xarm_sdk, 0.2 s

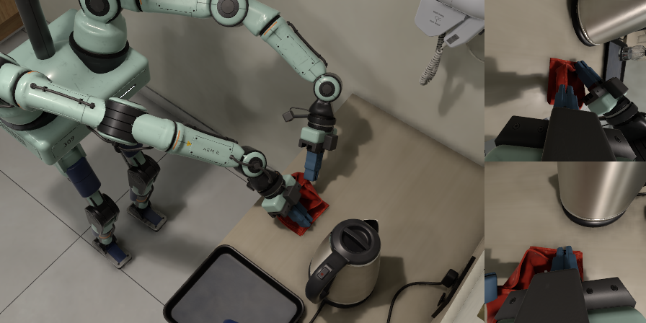R 664 109 764, 68 14 -72, 20 -98 0, 5. L 614 201 811, 28 -59 -75, -16 -80 57, 3. Camera 932 -487 2010, -33 43 -84, 78 62 0
right.set_servo_cartesian([663.7, 109.0, 763.6, -179.9, -44.3, 11.7])
right.set_gripper_position(44)
left.set_servo_cartesian([613.7, 200.5, 811.4, 142.8, -18.8, 2.5])
left.set_gripper_position(23)

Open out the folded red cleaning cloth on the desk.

right.set_servo_cartesian([661.9, 106.7, 774.6, -180.0, -44.2, 11.8])
right.set_gripper_position(23)
left.set_servo_cartesian([613.8, 200.6, 811.3, 142.7, -18.8, 2.5])
left.set_gripper_position(15)
